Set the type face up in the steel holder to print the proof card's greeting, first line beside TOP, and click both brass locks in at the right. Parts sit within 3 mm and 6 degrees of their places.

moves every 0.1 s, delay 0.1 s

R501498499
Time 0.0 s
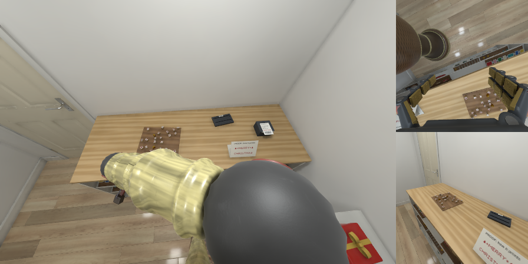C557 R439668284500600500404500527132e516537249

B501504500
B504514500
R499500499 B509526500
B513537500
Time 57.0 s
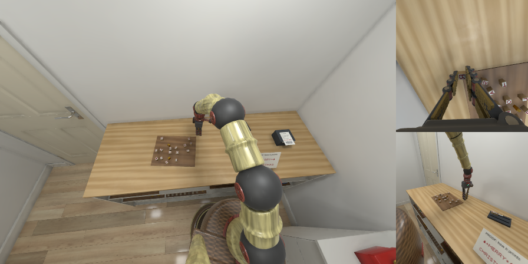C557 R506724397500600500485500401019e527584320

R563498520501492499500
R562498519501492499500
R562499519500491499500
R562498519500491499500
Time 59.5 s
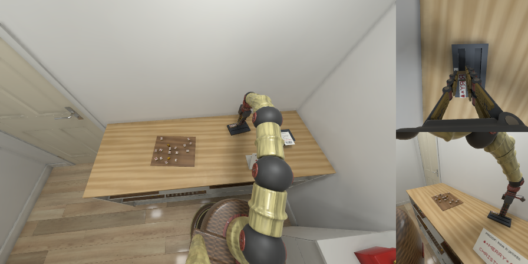C557 R590731425500600501527501404019e572609333

R501505496505500502500
R501503497504499501500
R501503497502497500500
R500501498
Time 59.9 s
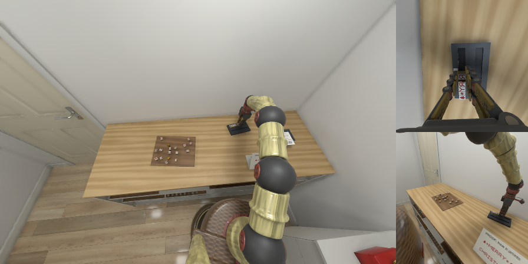C557 R590733424497600508528508404019e572606332

R499500498500498500500
R497500497
R495500496
R493499496499500500500
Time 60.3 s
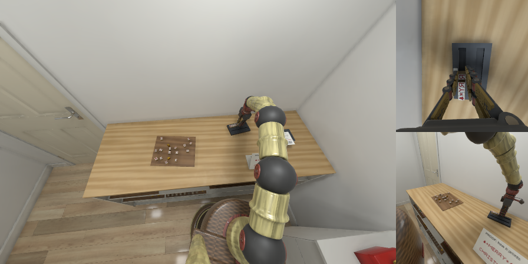C557 R589734424498600509530509405019e572606332

R493499496497501500500
R494500498495502499500
R497502499493503498500
hold
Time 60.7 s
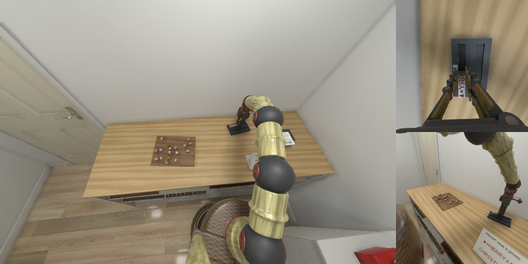C557 R587734423499600505529505404019e571607333

R500500499498501500500
R500500498
hold
R500500498500500500514
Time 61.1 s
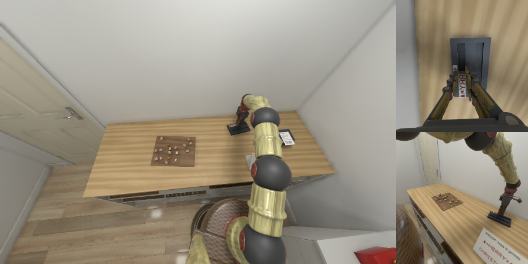C557 R587734424500600500527500404019e570611334

R500500498500500500509
hold
hold
hold
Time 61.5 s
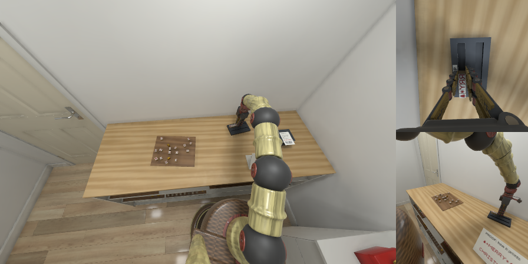C557 R587735424500600500527500404023e570611334

hold
hold
R501496498
R500495499
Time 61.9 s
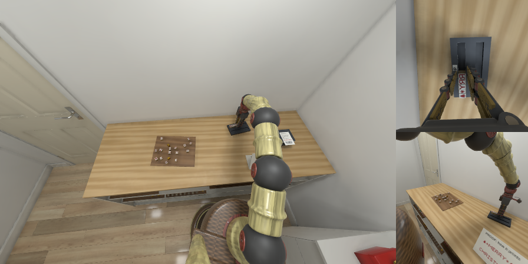C557 R587735424500600500527500404028e570611334

R500490499
R498485498
R492482495500499500500
R483484492
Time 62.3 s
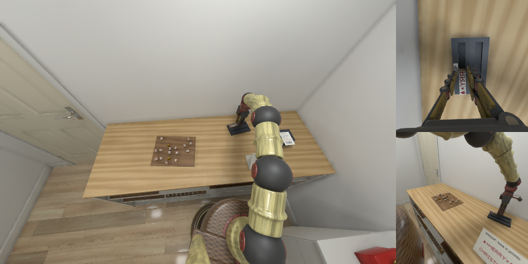C557 R586731423500600500527500404028e569608333

R469488488500498500500
R456493483500497500500
R446496479500496500500
R441497478500496500500
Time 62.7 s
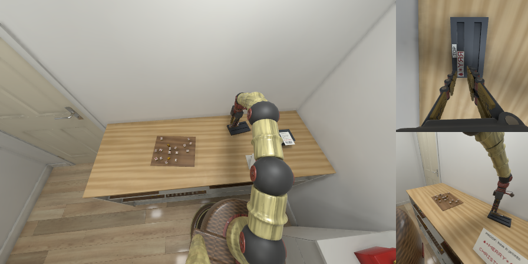C557 R571727418500600500531500405028e562599331

R439498477500496501500
R439498477499496501500
R440498477499496501500
R440498477499496500500
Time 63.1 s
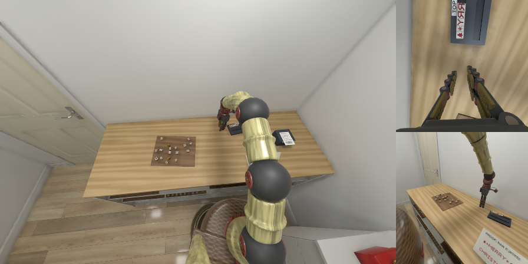C557 R544727409500600500536500407028e549591327

R440498477500496500500
R439497477500496501500
R439498477500496501500
R440499478500496501500
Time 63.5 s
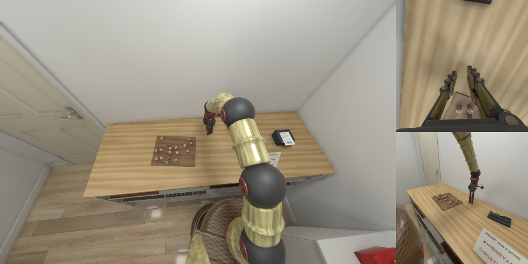C557 R518727400501600501542500409028e535587323

R441500477499496501500
R444499479499497501500
R452499482500497501500
R463500486
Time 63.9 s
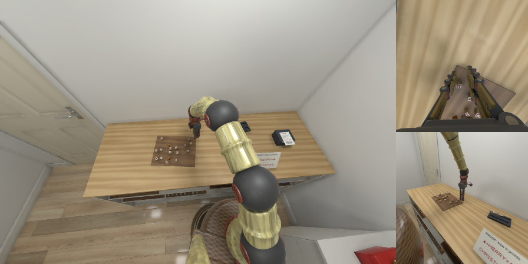C557 R493727391501600500547500412028e521586319

R478499491500499501500
R491498495500499501500
R498498498
hold
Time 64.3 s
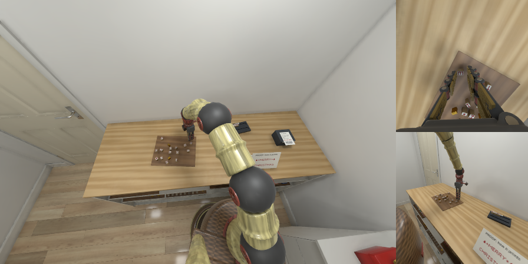C557 R485728388500600500549500413028e515586317

hold
hold
R499500500500502500500
R499504502500504500500
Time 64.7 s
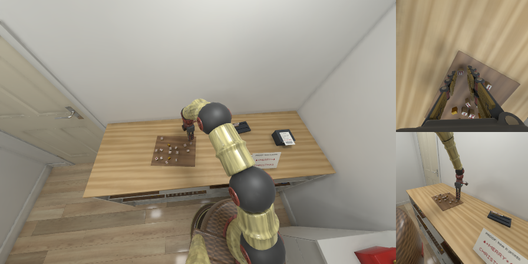C557 R484728388500600500548500412028e515586317

R499508502500503500500
R501510500
R501509498
R501507498500500500485
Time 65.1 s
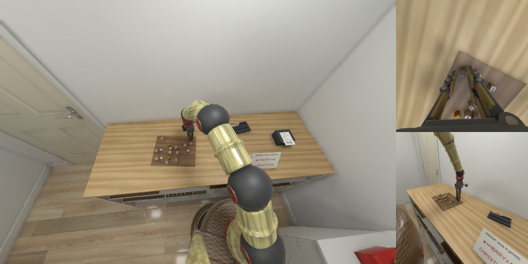C557 R484732389500600500545500411028e514589318

R501504498
R501502499
hold
hold
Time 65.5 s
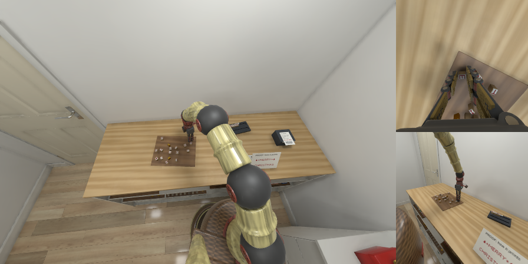C557 R484735389500600500545499411021e514592319

hold
R500496499
R500493499501500500493
R501486499
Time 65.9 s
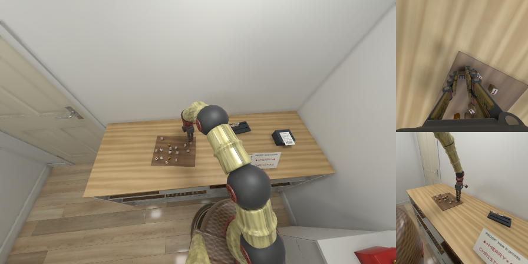C557 R484734389500600500545500411019e514592319

R503481499
R510478501499501500504
R519479504
R533484510500502500500
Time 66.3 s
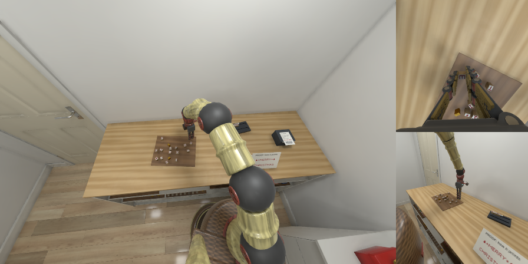C557 R487727390500600500544500410019e516587318

R545491514500502500500
R555496517500503500500
R561498519500503500500
R563498519500503500500
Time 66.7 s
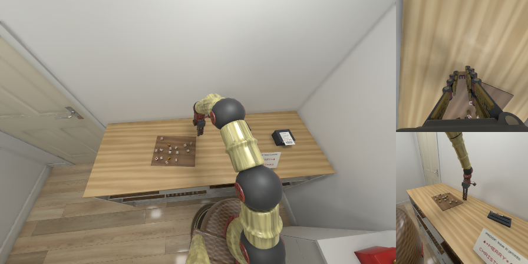C557 R507724397500600500541500409019e526584320

R563498519500503499500
R562498519501503499500
R562498519501503499500
R562498519501503499500
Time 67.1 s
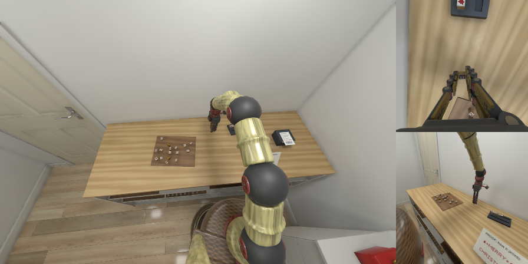C557 R533724406499600500537500407019e540587324

R563498519500503499500
R563498520500503500500
R562498520501503500500
R562498519501503499500
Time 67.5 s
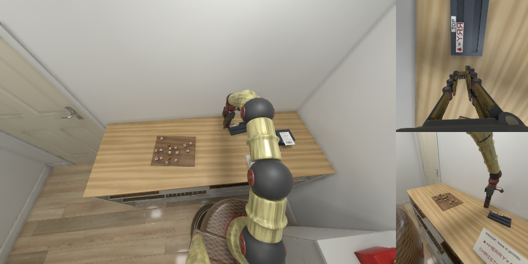C557 R560724414499600499533499405019e554592328

R562499518501503499500
R558501517501503499500
R551503515501503499500
R537506511
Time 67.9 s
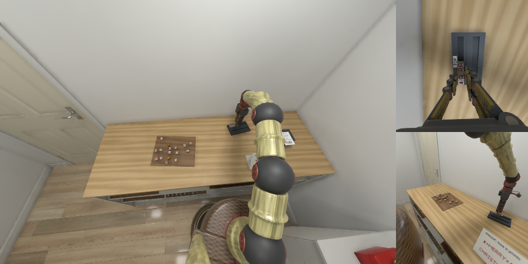C557 R585725422499600499528500404019e567601332

R523508507
R510509502
R503507499500501500500
R501504498500501500500
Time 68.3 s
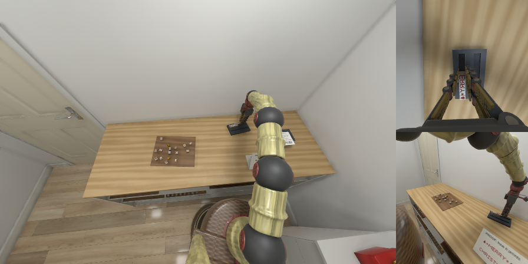C557 R594729425500600500527500404019e573610334

R501501499
hold
hold
R500498498
hold
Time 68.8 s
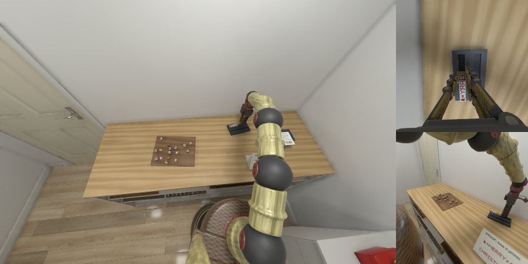C557 R594730426500600500527500404019e573611334

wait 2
R500501498503500501500
R499504497505499501500
R500504496505499501500
R501503496505500502500
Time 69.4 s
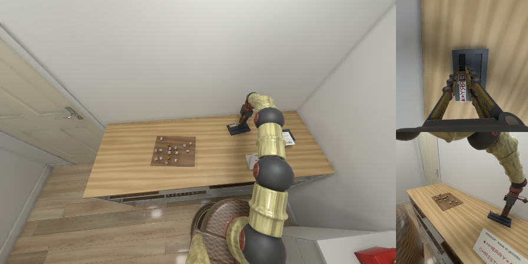C557 R594732425499600503527503404019e574609333

R501503497504499502500
R501503498502498501500
R500501498500498500500
R499501497500498500500
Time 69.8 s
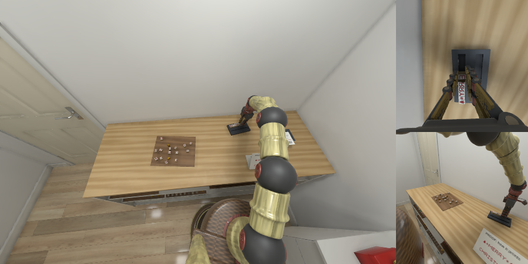C557 R594733425497600508529509405019e575608332

R496500497
R494500496
R492500496499500500500
R492499496497501499500
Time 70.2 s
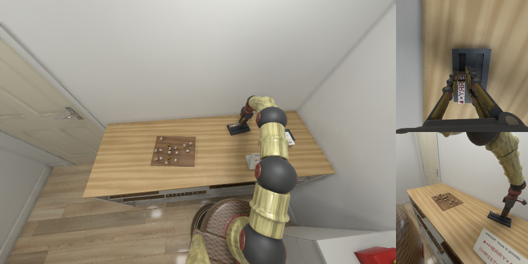C557 R593734425497600509530509405019e574607332

R494500497494502499500
R497502499493502498500
R499502499495502499500
hold
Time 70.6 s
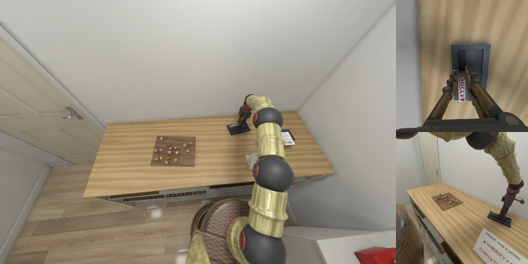C557 R591734425499600502528502404019e572611334

hold
R500498498
hold
R500498498
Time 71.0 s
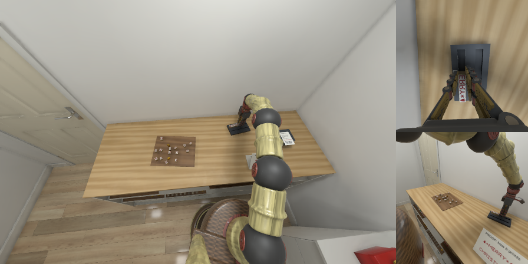C557 R591734425500600500527500404019e572612335

hold
hold
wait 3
R500498498500500500514
R500498498500500500509
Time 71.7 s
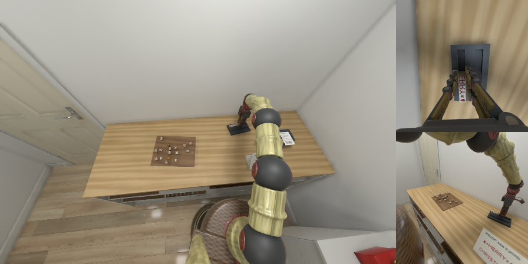C557 R590734425500600500527500404019e572612334

hold
hold
hold
hold
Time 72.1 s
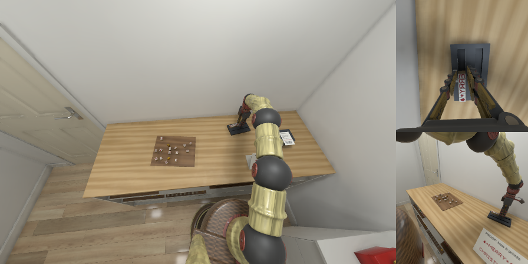C557 R590734424500600500527500404031e572612334

hold
hold
R500497499
R500493499
R499488498
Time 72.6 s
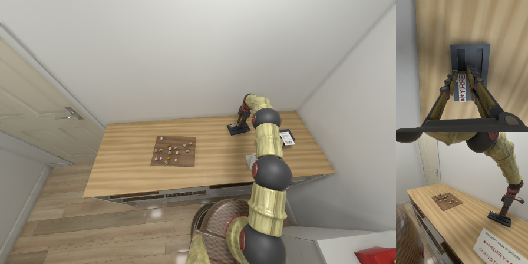C557 R590734425500600500527500404028e572612334

R495484497
R487484495
R473486493
R459491489500501500500
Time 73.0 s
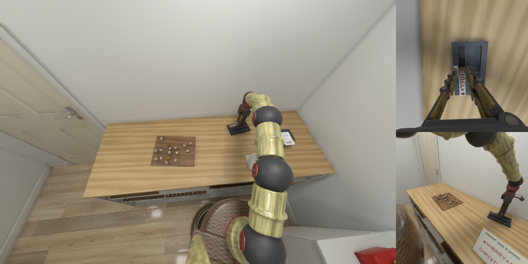C557 R587729424500600500527500404028e570607333

R447495486
R440497485500501500500
R438498484
R438498484499502500500
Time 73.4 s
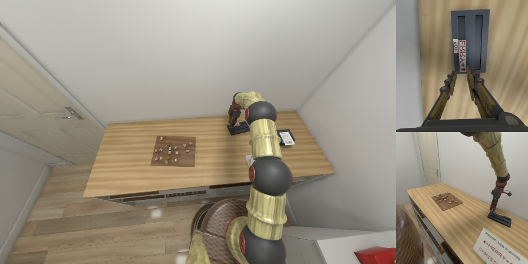C557 R566727419500600501526501403028e559598331

R438498484
R437498484500501501500
R437498484500501501500
R437497484500502501500
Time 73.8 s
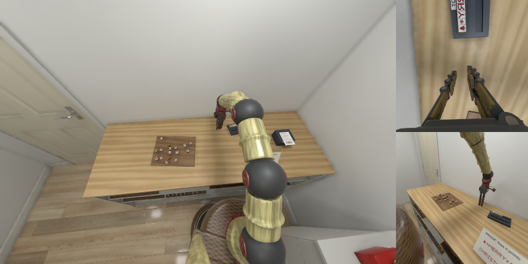C557 R539727413501600500524500403028e544594329

R437498484
R437498484500501501500
R437498485
R437498485500501501500
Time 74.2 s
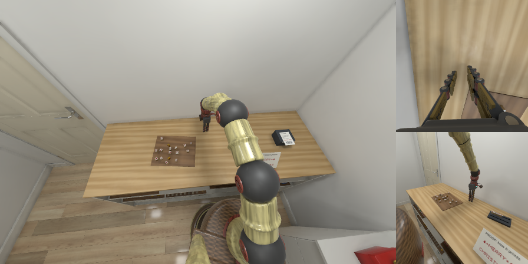C557 R511727407501600501522500402028e529592326

R437498484500502501500
R437498484
R437498485500501501500
R438498485
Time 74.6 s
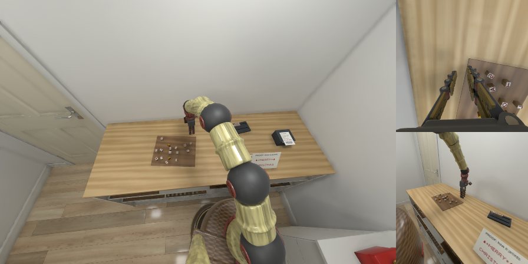C557 R484727401500600501520500402028e515593322

R438497485500502501500
R437498484
R438499484500501501500
R439500485500501501500
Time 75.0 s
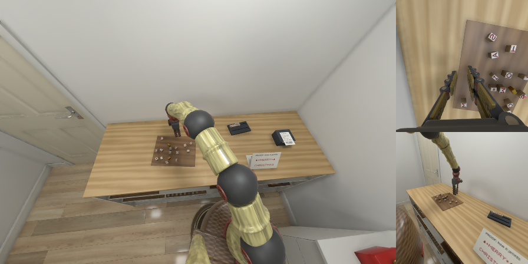C557 R457727395500600500517500402028e501598319

R446500486500501501500
R457499488500501501500
R472499492
R486498496
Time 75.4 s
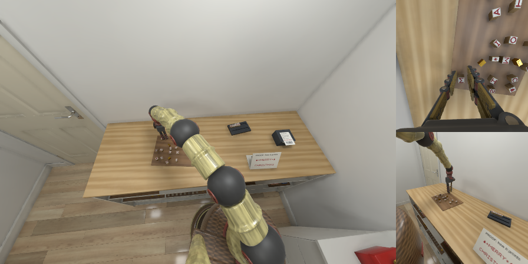C557 R434728390500600500516500401028e489606315

R496498498
hold
R501498498
hold
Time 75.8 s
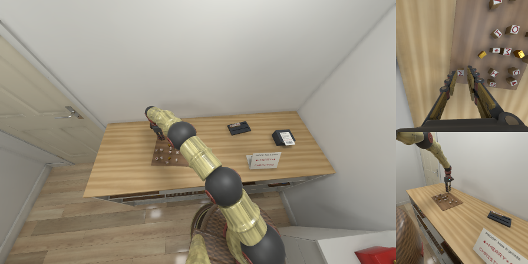C557 R429728389500600500516500401028e487608315

hold
hold
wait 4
R502498498
hold
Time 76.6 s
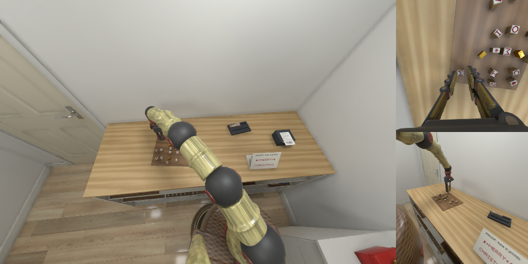C557 R429728389500600500516500401028e487608315

hold
R501497499
R501500501500501500500
R501503503
R502508501
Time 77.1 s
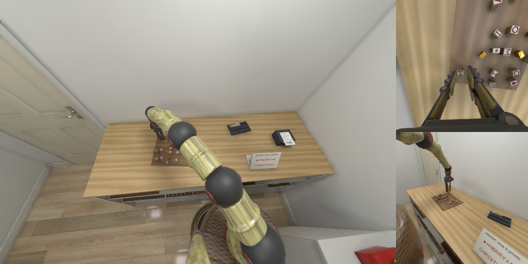C557 R429728389500600500515500401028e487609315

R501510499
R501509498
R501506499501500500485
R501504498
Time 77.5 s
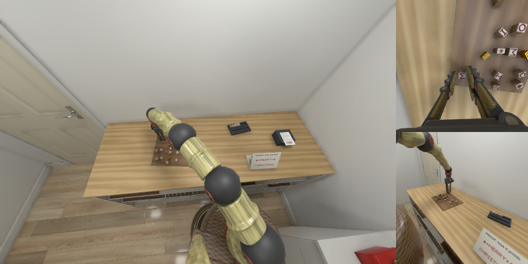C557 R429733390500600500515500401028e487612316

R501502498
hold
hold
hold
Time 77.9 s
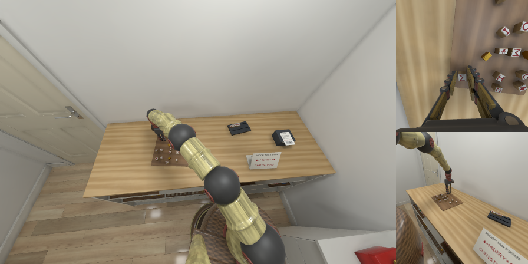C557 R430735390500600500515500401027e487614316

R501498498
hold
hold
R501498498500500500493
R501498498500500500504
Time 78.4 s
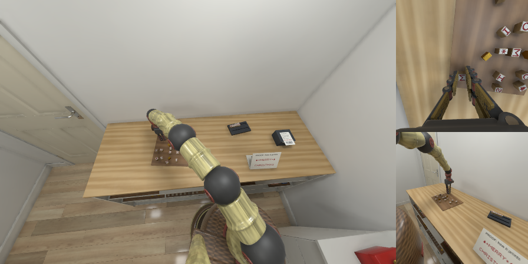C557 R429735390500600500515500401019e487614316

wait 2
R501496499
R501493499
R502486499
R503480498
R510477500
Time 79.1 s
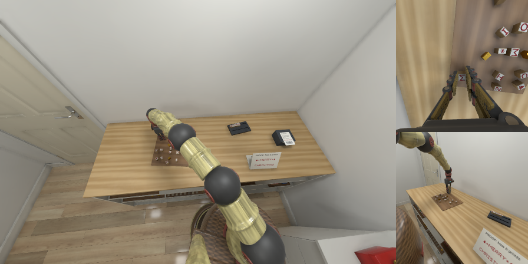C557 R430732390500600500515500401019e487612316

R519477503
R534483506
R547490509499499500500
R558496511
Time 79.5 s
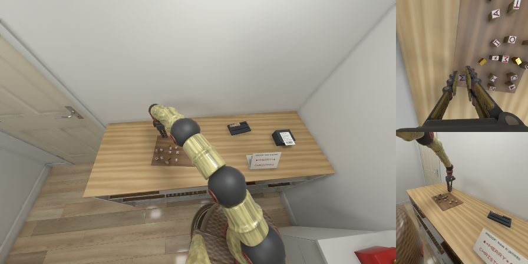C557 R438724392500600501515501401019e492603316

R563497512500499499500
R564497512500498499500
R564497512
R564498512500499499500
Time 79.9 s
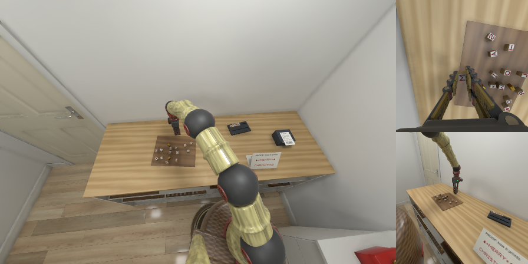C557 R463724397499600500517500401019e505595319

R564498513501499499500
R564498512500498499500
R564498513
R564498513500499500500
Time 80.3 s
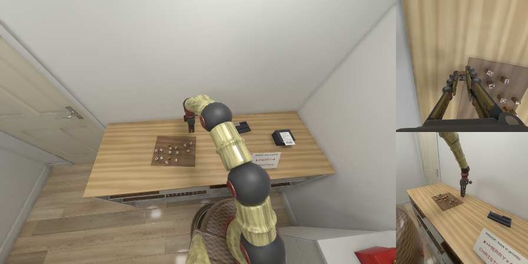C557 R490724403500600500519500402019e519591323

R565498513501499500500
R565497512501499499500
R564498512500498499500
R564498512
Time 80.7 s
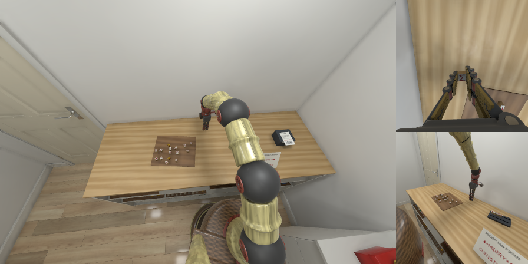C557 R518724409499600500521500402019e534590326

R564498513500499499500
R564497513501499499500
R564498512501499500500
R564498512501498500500
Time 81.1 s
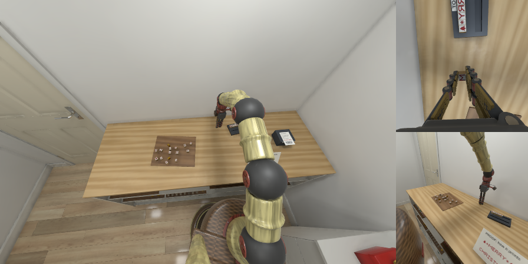C557 R545724415500600500523500403019e548593329

R564498513
R564499513500499499500
R563500512500499499500
R559501511
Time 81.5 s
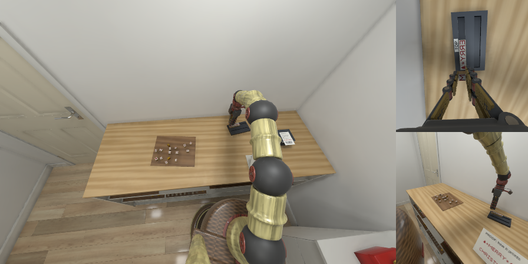C557 R573724421499600500525500403019e562599332

R552502510501499499500
R538505507
R524508504501499500500
R511509500
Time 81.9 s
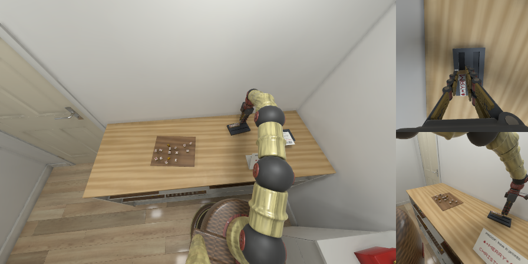C557 R594726426500600500526500404019e573608333

R503506499
R500503499
R500501498
hold
